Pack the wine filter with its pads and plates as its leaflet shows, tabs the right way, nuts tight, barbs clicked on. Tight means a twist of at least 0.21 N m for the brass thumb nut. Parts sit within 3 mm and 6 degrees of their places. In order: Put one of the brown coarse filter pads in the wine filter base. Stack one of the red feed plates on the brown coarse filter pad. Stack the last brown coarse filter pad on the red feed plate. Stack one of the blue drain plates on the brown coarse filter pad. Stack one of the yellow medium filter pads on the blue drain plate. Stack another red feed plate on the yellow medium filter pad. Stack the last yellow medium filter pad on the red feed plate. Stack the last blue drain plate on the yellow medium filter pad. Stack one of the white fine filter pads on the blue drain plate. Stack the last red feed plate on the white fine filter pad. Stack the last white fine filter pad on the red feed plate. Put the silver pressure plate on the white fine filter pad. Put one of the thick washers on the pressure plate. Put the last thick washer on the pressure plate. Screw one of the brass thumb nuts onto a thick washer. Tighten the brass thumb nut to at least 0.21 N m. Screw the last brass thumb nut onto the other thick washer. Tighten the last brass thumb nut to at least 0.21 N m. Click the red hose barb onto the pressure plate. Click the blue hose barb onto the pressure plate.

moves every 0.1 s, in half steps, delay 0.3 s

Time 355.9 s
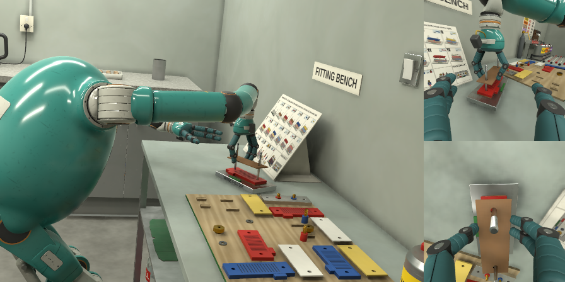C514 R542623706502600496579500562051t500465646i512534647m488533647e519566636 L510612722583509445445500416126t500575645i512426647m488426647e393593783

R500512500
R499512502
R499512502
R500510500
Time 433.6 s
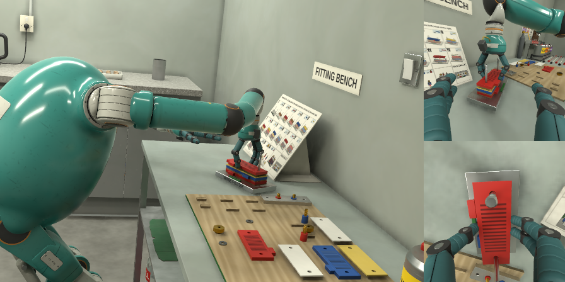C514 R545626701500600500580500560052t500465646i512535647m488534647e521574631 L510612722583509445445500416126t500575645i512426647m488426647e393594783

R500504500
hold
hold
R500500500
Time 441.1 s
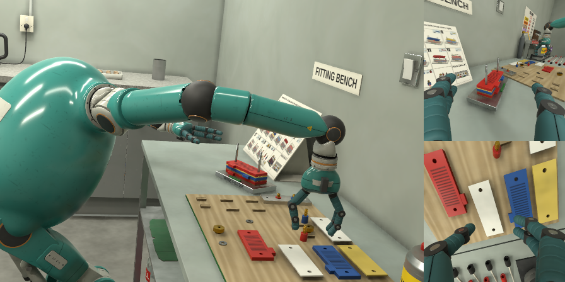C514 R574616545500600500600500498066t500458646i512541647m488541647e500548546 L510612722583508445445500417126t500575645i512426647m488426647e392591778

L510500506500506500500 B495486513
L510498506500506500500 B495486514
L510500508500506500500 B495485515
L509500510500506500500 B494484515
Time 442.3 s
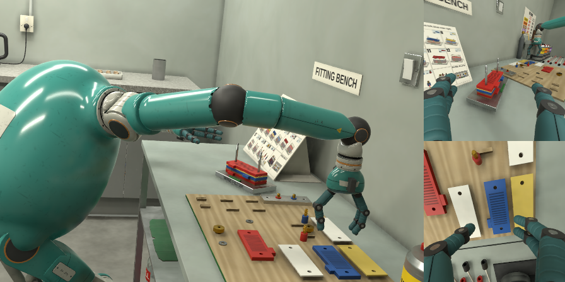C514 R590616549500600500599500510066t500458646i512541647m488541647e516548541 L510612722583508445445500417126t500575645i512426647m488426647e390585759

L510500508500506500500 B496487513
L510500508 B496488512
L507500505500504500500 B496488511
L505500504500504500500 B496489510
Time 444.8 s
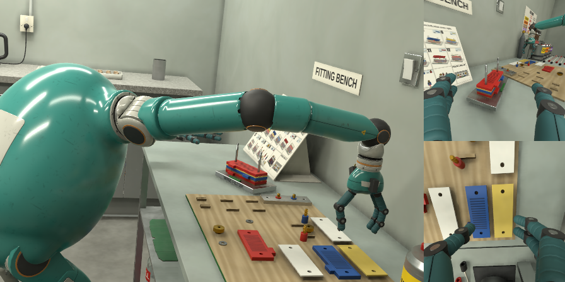C514 R603617554500600500598500520066t500458646i512541647m488541647e531549539 L510612722583509446445500416126t500575645i512426647m488426647e391583741

R525542503
R525540503
R518534503
R512528502
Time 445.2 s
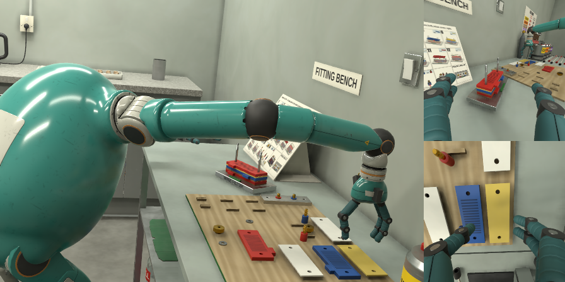C514 R607624555500600500598500520066t500458646i512541647m488541647e535556542 L510612722583509446445500416126t500575645i512426647m488426647e391583741

R506520502
R502514501
R500508500
hold
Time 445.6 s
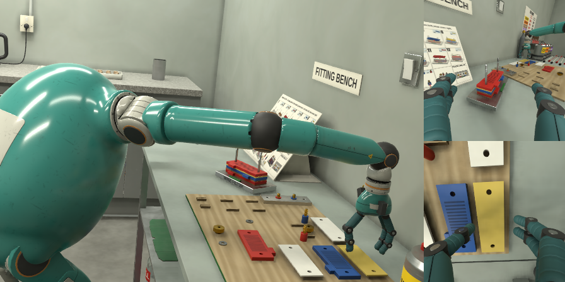C514 R611631556500600500598500520066t500458646i512541647m488541647e538563546 L510612722583509446445500416126t500575645i512426647m488426647e391583741

hold
hold
hold
R499502497
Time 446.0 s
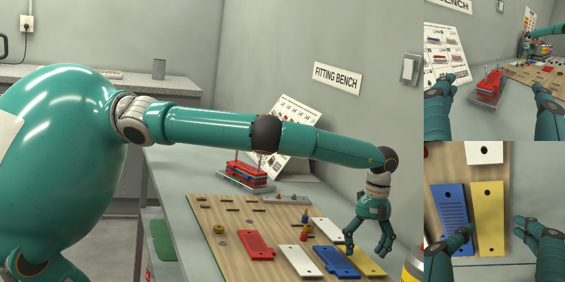C514 R611633556500600500598500520066t500458646i512541647m488541647e538564547 L510612722583509446445500416126t500575645i512426647m488426647e391583741

R499506497
R499508497
R500510500
R500510500
R500508500
hold
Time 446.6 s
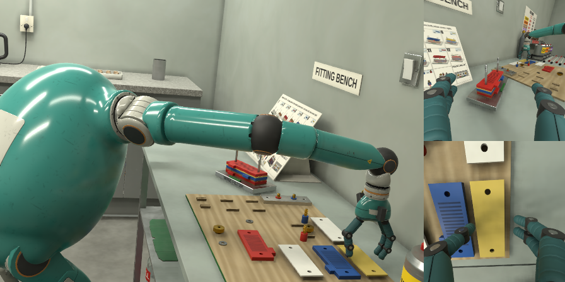C514 R611634556500600500598500520066t500458646i512541647m488541647e538564546 L510612722583509446445500416126t500575645i512426647m488426647e391583741

R502502501
R506500502
R507500503
R508500501
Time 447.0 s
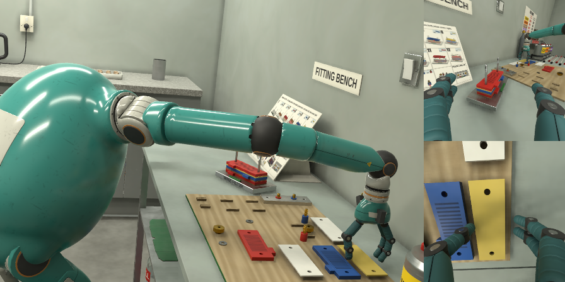C514 R611636556500600500598500520066t500458646i512541647m488541647e538565547 L510612722583509446445500416126t500575645i512426647m488426647e391583741

R506500502
R506500502
R506500500
hold
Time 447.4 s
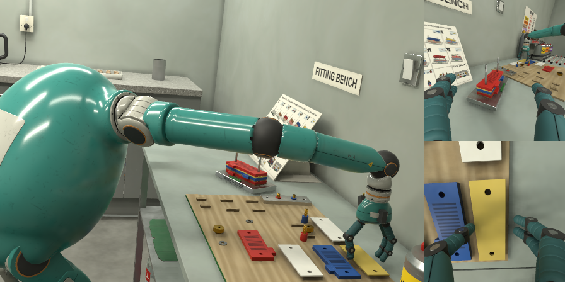C514 R613636556500600500598500520066t500458646i512541647m488541647e539566548 L510612722583509446445500416126t500575645i512426647m488426647e391583741

hold
hold
hold
hold
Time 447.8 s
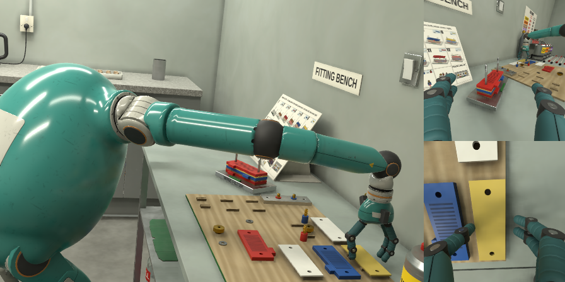C514 R614636556500600500598500520066t500458646i512541647m488541647e540567550 L510612722583509446445500416126t500575645i512426647m488426647e391583741

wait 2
R496502500
R493504502
R495504502
R497504503
R499506502
R500504500
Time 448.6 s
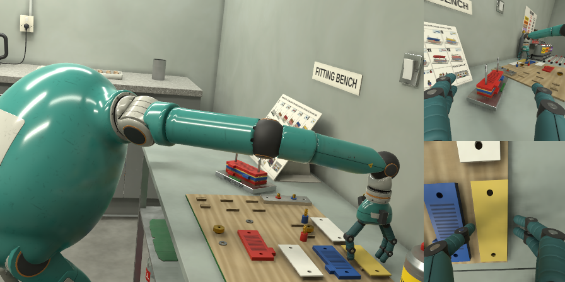C514 R613636556500600500598500520066t500458646i512541647m488541647e539567549 L510612722583509446445500416126t500575645i512426647m488426647e391583741

R500504500
hold
hold
hold
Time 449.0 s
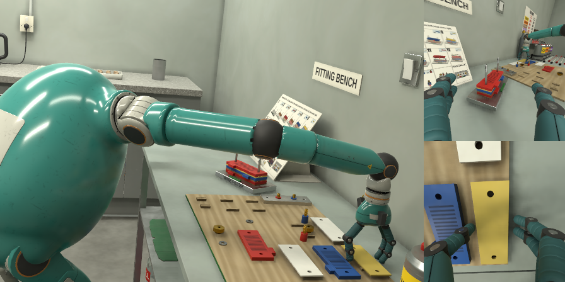C514 R612637557500600500598500520066t500458646i512541647m488541647e539567548 L510612722583509446445500416126t500575645i512426647m488426647e391583741

R496500499t500502500i500499500m500499500
R494500500t500505499i500496499m500496499
Rt500505500i500495500m500495500
Rt500505500i500495500m500495500
Rt500505500i500495500m500495500
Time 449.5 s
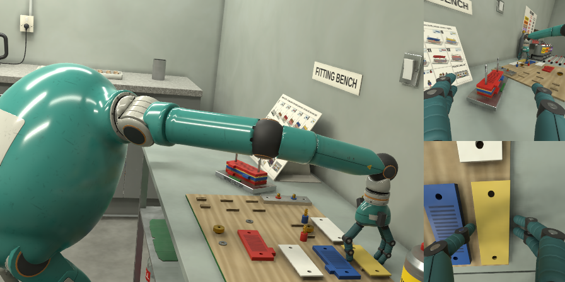C514 R612638556500600500598500520065t500459646i512541647m488541647e539567548 L510612722583509446445500416126t500575645i512426647m488426647e391583741

Rt500505500i500495500m500495500
Rt500500501i500495500m500495500
Rt500502500i500498500m500498500
Rt500507498i500497499m500497499
Rt500512498i500495499m500495499
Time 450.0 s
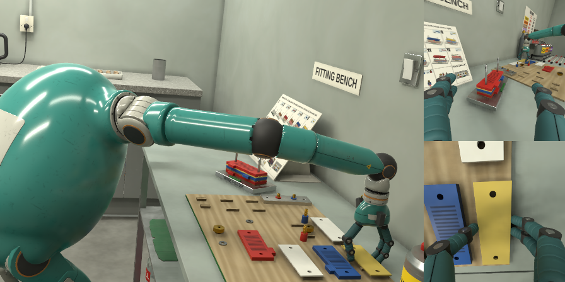C514 R612638557500600500598500520053t500464645i512535647m488535647e539566547 L510612722583509446445500416126t500575645i512426647m488426647e391583741

Ri500494499m500494499
Ri500492499m500492499
hold
hold
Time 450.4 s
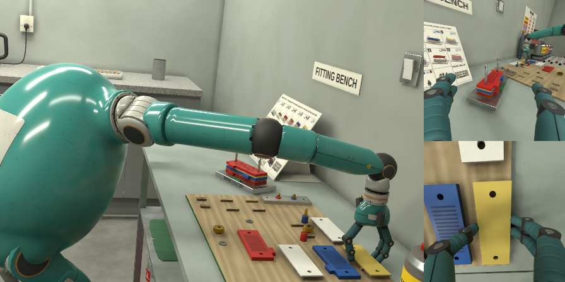C514 R612638557500600500598500520052t500466645i512535647m488534647e539566547 L510612722583509446445500416126t500575645i512426647m488426647e391583741

R500496500
R500490500
R500482500
R500476500
R500470500
R500468500
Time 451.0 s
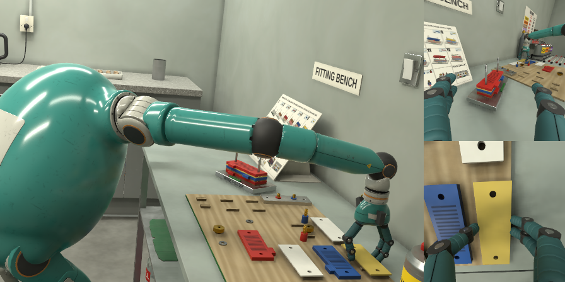C514 R612637557500600500598500520051t500466646i512534647m488534647e539566547 L510612722583509446445500416126t500575645i512426647m488426647e391583741

R497468503
R495470509
R494472517500498500500
R490476526
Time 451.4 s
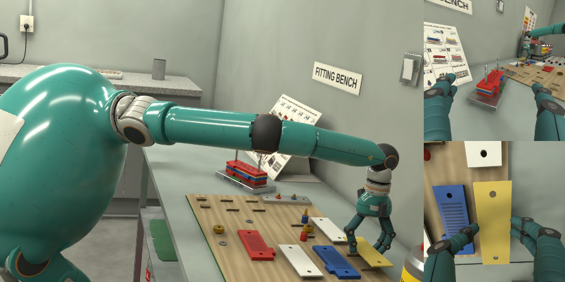C514 R612631557500600500598500520051t500466646i512534647m488534647e538563547 L510612722583509446445500416126t500575645i512426647m488426647e391583741

R484482535500496500500
R482486542500494500500
R478490552500494500500
R475490559500494500500
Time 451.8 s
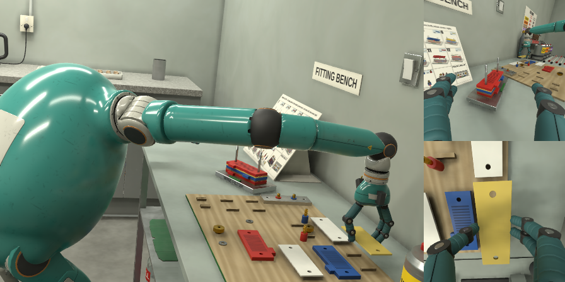C514 R610625560500600500598500521051t500466646i512534647m488534647e537560545 L510612722583509446445500416126t500575645i512426647m488426647e391583741

R470488566500494500500
R467486569501494503500
R464484572501492503500
R464484572500492500500
